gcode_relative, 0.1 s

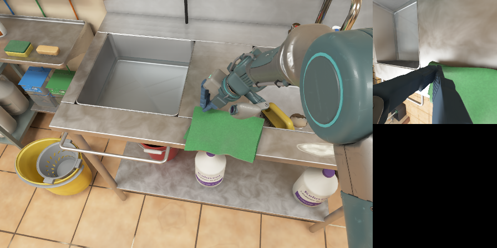R 658 293 931, 16 47 -87, -29 -81 -50, 0. Camera 162 234 1623, 52 13 -85, 17 -98 -4

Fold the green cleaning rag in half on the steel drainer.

G91 G1 X2.6 Y-0.7 Z-3.5 A0.0 B0.0 C0.0 S0.4
